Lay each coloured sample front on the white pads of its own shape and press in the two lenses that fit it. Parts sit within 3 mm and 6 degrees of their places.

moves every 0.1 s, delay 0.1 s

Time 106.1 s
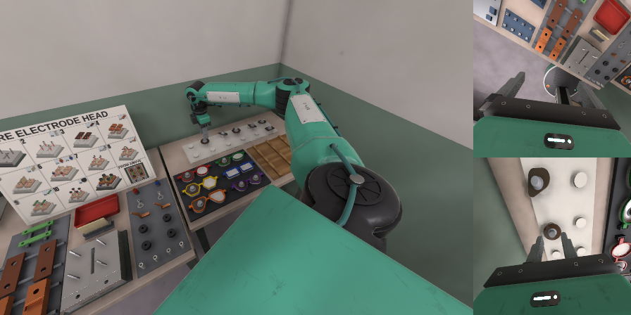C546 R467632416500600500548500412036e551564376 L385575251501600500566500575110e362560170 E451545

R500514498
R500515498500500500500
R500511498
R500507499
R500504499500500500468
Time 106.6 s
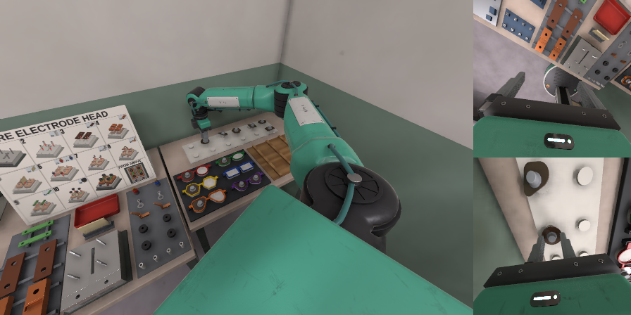C546 R467638416500600500548500412032e550566376 L385575251501600500566500575110e362560169 E451545

hold
R501499499
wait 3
R500497499
R500490499
R500483496
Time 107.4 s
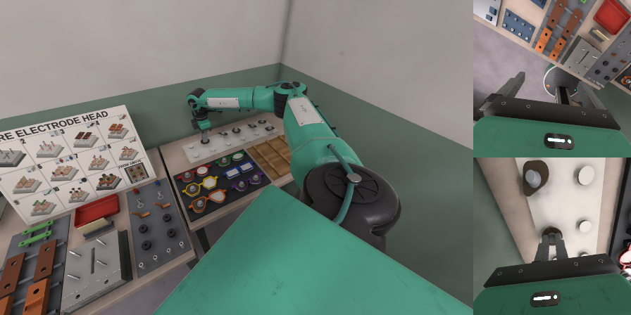C546 R467639416500600500548500412014e550567376 L385575251501600500566500575110e362560170 E451545

R502478483
R503479467
R504486456
R504493452e512494499
R504497451
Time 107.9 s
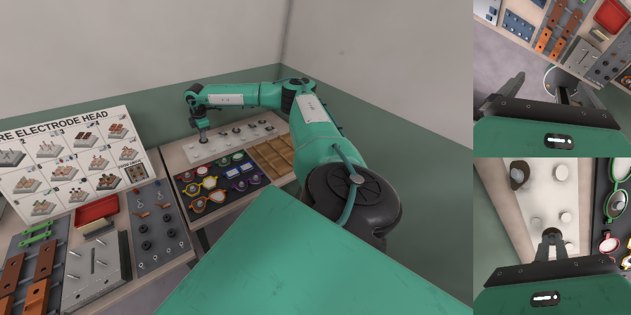C546 R467630404500600500548500412014e556563376 L385575251501600500566500575110e362560170 E451545

R503498450
R504500449
R504501450
R504503455
R503505462
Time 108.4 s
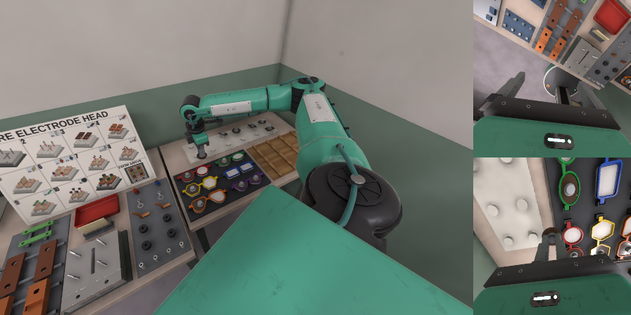C546 R469630379500600500548500412014e562562375 L385575251501600500566500575110e362560170 E451545

R502507474
R502509486
R501506494500500501500
hold
hold
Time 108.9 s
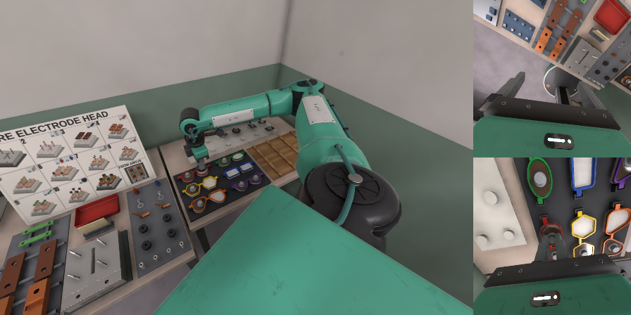C546 R470634367500600500548500412014e562564375 L385575251501600500566500575110e362560170 E451545

R501503500
R501508501
R501508501
R500506501
R500504500
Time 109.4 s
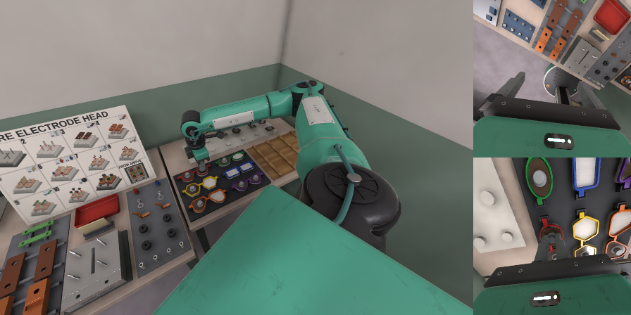C546 R470636367500600500548500412014e562565375 L385575251501600500566500575110e362560170 E451545

R501504499
R501504499
R501505499
R501505499
hold
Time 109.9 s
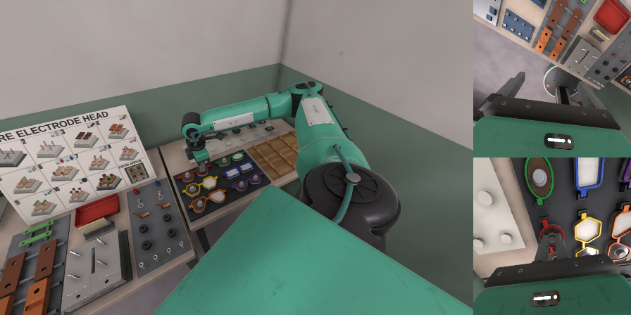C546 R470638368500600500547500412014e562566375 L385575251501600500566500575110e362560170 E451545

hold
R501503499
R501501499500500500518
R501500499
hold
hold
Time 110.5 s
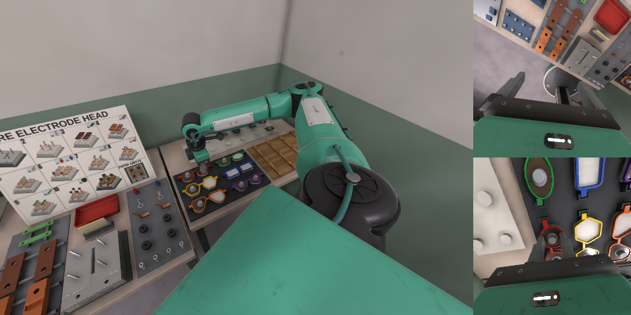C546 R470638368500600500547500412032e562566374 L384575251501600500566500575110e362560170 E451545

R500496499
R500488500
R502479504500500500504
R506476518e507489499
R511477534e510488499
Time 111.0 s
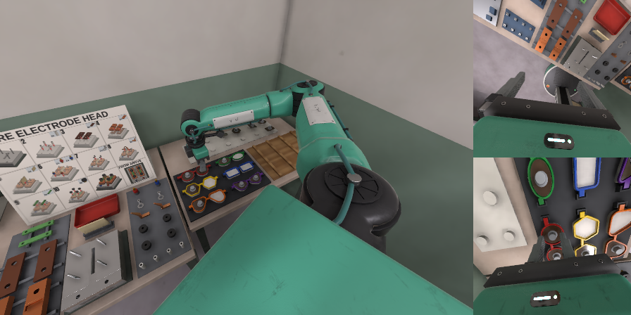C546 R470634368500600500547500412035e563565374 L385575251501600500566500575110e362560170 E451545

R514485545 Le500499500
R516494550
R515497551
R516500550
R515499551
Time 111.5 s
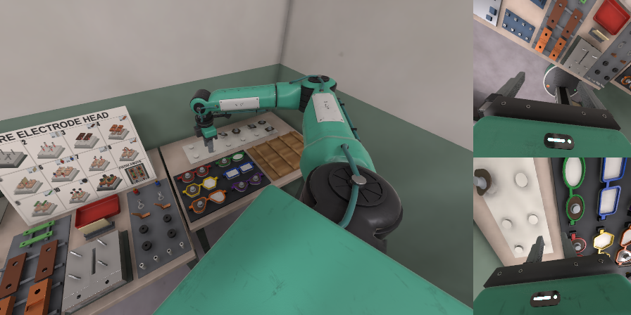C546 R477628391499600500547500412036e569561373 L385576251501600500566500575110e362560169 E451545

R515499551
R516499550501500499500
R515500549
R514503546
R512505541
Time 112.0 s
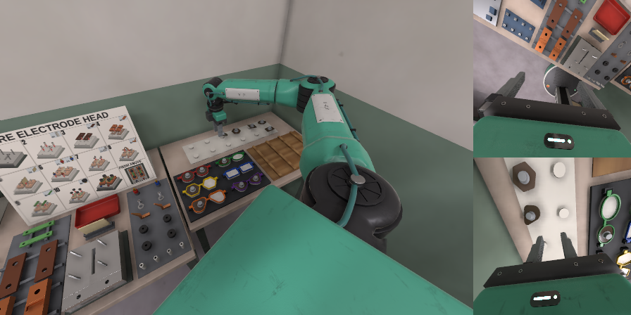C546 R485628419500600500547500412036e567562374 L385575251501600500566500575110e362560169 E451545

R508508527
R505510514
R502507504
hold
hold
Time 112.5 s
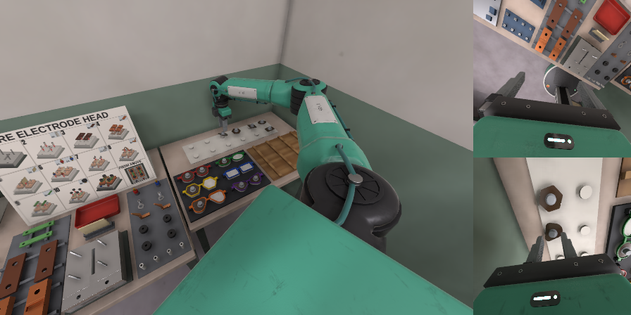C546 R489633432500600500547500412036e563564374 L385575251501600500566500575110e362560169 E451545

hold
R500503500495501505493
R501507500489501511500
R501509500487500513500
R500508499488500512500
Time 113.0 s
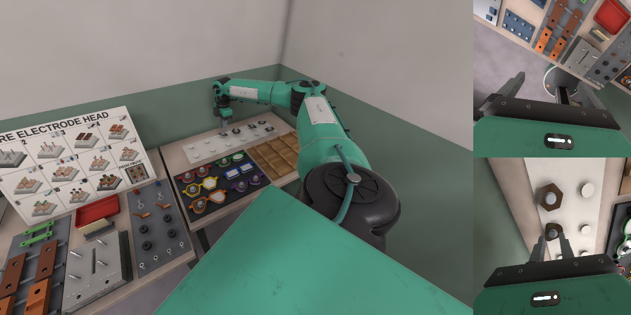C546 R489634432492599493547497412029e563565374 L385576251501600500566500575110e362560169 E451545

R499509497493500508500
R499509496
R499507497500500500500
R499503498500500500471
hold
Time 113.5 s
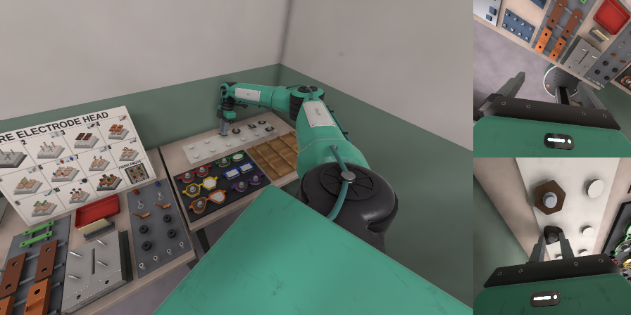C546 R489639431481596482548493412029e563569374 L385575251501600500566500575110e362560169 E451545

hold
hold
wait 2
R500497498
R500489498
R500480496
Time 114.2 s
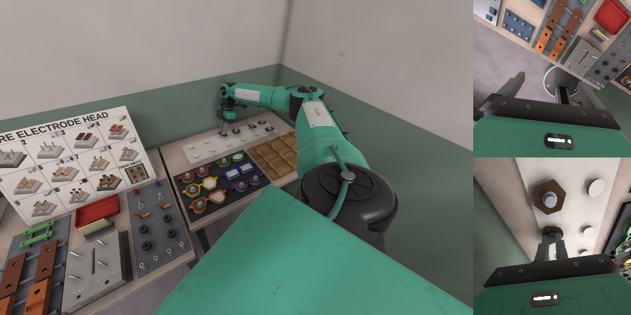C546 R489639431481596482548493412014e563569374 L385576251501600500566500575110e362560169 E451545

R500475482502498499500
R500475465503497498500
R501482453503496498500
R501491449503496498500
R500498447502496498500e520494494
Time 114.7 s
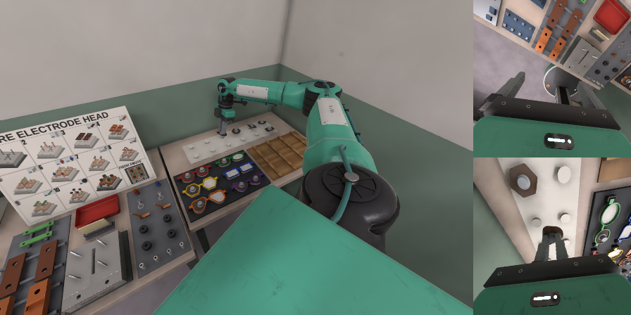C546 R489629416484598485551496414014e573565372 L385575251501600500566500575110e362560169 E451545

R499499446502496498500
R500499446502496498500
R500499446503496498500
R500499447503496498500
R500498447502496498500
